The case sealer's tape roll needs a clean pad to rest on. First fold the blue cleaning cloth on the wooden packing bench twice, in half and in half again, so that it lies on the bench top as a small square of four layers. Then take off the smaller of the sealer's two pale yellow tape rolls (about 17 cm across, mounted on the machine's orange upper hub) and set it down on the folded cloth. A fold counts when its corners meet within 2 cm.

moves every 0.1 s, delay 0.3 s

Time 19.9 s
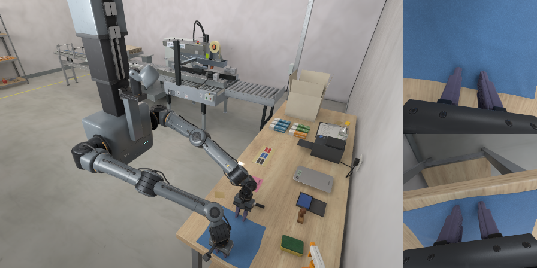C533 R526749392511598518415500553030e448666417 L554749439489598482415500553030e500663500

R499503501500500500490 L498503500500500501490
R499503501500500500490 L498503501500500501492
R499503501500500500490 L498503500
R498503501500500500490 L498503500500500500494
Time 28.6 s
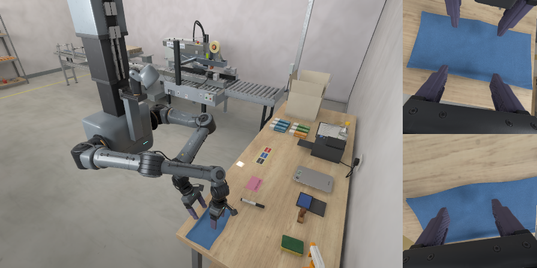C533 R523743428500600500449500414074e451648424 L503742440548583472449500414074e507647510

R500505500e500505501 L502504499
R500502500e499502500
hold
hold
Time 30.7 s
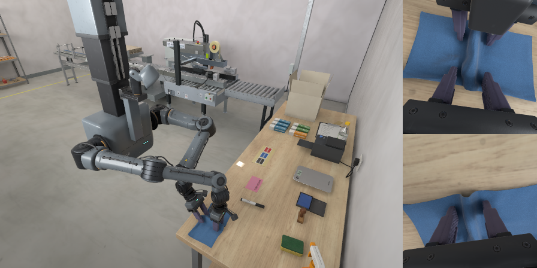C533 R524750428501600500450500413038e452655426 L507748437549582471450500414038e507651509

R498504501500500500492 L499504502501499500492
hold
R498503501500500501492 L499504501500500501492
L499505501
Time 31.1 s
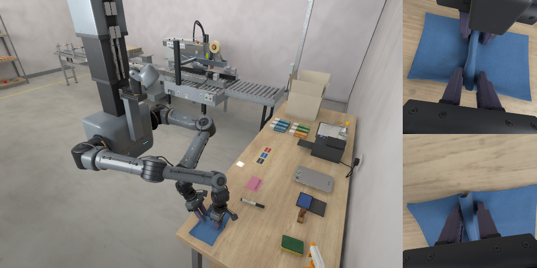C533 R524750428501600500450500414021e452655426 L507748437549582471450500414021e507651509

R498503502500500500494 L499505502501500500494
R498503501500500500494 L499505502501500500494
L499504502
L499505502
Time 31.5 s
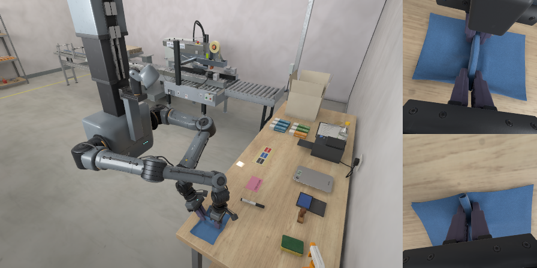C533 R524750428500600499449500414008e452655426 L507748437549582471450500413008e507651509

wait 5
R498499501 L499500502
R498492501 L499494502
R499481500 L500483501500501501500
R502472498501501500500 L503472499500503501500
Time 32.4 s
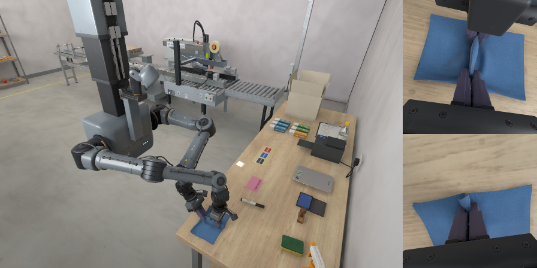C533 R524750428501600499449500414008e452655426 L507748437549582472450500413007e507651509

R504465495501504500500 L506465498501505500500
R504462494501507501500 L506462498501506500500
R504464493501510501500 L508464498501509500500
R505469492500513500500 L511469498501513499500
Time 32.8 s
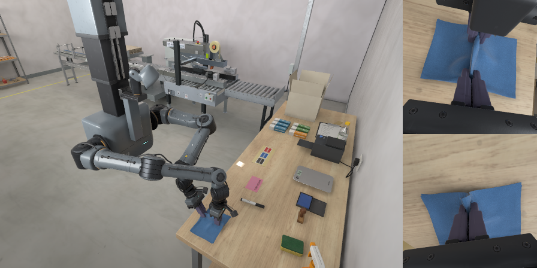C533 R524742428500600500449500414007e452650424 L507741437547583471448500414007e509647512

R504479490500518499500 L513479498500518499500e510485530
R503488488501523499500e499496500 L515488497500523499500
R503494487501526499500e499497499 L516494498501526499500
R504497488500527499500e500500498 L518497497501527499500
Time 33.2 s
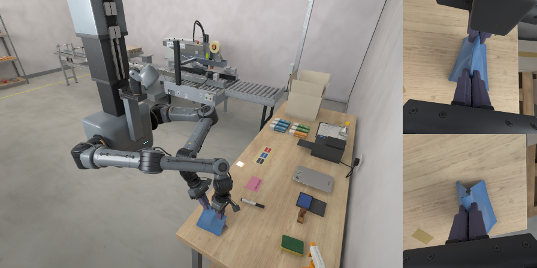C533 R525728425500600501439501421007e451643426 L510727437544583467439501421007e511637520

R503499488500527499500e500503497 L519498496500528499500
R502498489500527499500e499500495 L519498496500529499500
R502498490500528499500e499499495 L519498495500528499500
R502498490500528498500e498500495 L520498494500528499500
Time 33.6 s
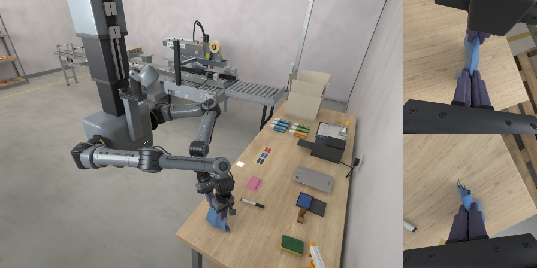C533 R527723419502600501412503452007e451642426 L518721435529583453413503452007e516635535

R502498491500528498500e498500494 L520499493500528499500
R501498492500527499500 L519498491499528499500
R502498494500527499500e500499499 L519498491499528498500
R501499496499527498500e499500498 L519498491499527498490
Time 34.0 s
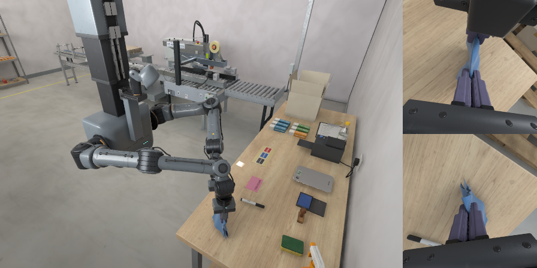C533 R528722415505600500400505493007e451642424 L527721433508583445400505493006e517636542

R498500497498524497500e495499487 L513501493499524497500
R494504501498519496500 L506504497498519496500
R488508506497512494500 L495509504497512494500
R483512510496506492500 L487512509495506492500
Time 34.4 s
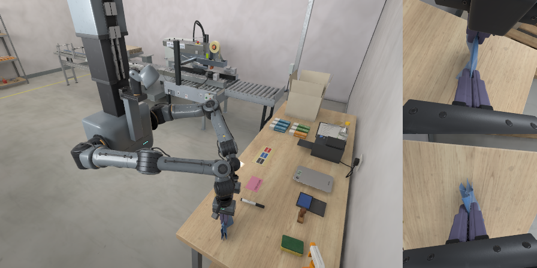C533 R529721412507600498405507530007e450642423 L535720430489583445405507530005e516638535

R480515513495502491500 L482516513494502491500
R479519514494500490500 L479519515494500490500
R478521515493499490500 L478520515493500489500
R477521515493499490500e487504483 L478520514493500489500
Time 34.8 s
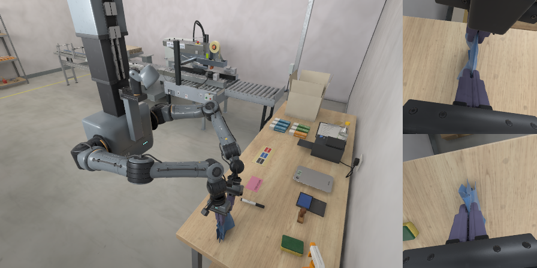C533 R524724414515598490417518552007e443641408 L535723430483582445417518552003e517638535

R478521514493500489500e490507487 L479520514493500490500e505515521
R478521514494500489500e493515490 L479520514493500490500e506523522
R479520514494500491500e495516493 L479520514494500491500
R479518513495500492512e500513498 L479518514494500492514e503525519
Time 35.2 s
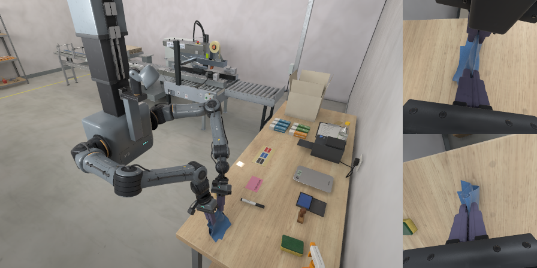C533 R515733420530593481421536549006e436643396 L525732437496578437421536550003e519641546

R481515512496500494500 L481515513495500493500e502524517
R482512511497500496532 L483512512497500495535e501516512
R485507509498500498500 L486506509
R489501507499500499537 L489500507500500499540
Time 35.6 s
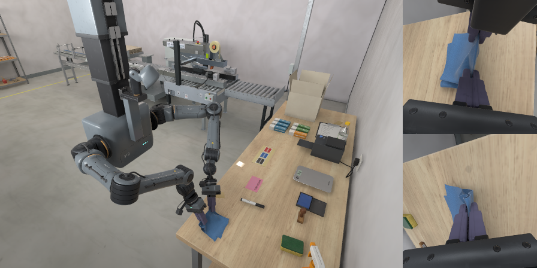C533 R505741426544586473428552546006e433649393 L515740443506571430427552546003e520651555

R492489506501500501500 L491489506501500501529
R491479506502500504500 L491479506502501504500
R492476505503500505500e498476501 L493477505503501505500
R494480504503500504500e498474502 L495481504503500504500
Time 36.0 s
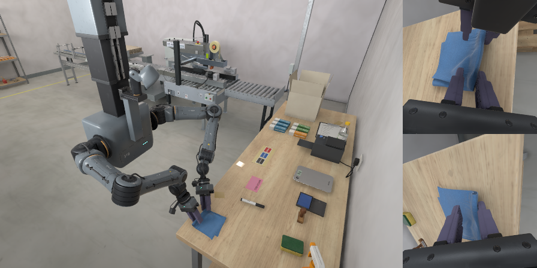C533 R499745430548583470430556544029e434651394 L509743447510569428430556544024e520655559

R496488502e499481503 L496487502
R499496501500500501500
hold
hold
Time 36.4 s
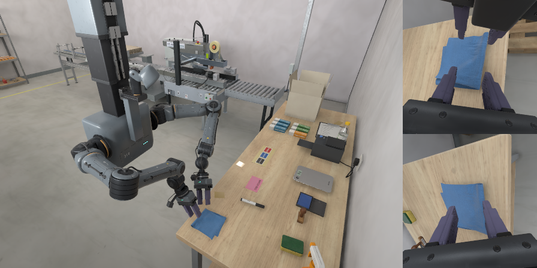C533 R495736432544586473428551546045e433643394 L506735449506571430427551546045e520648562

hold
hold
hold
L499500499
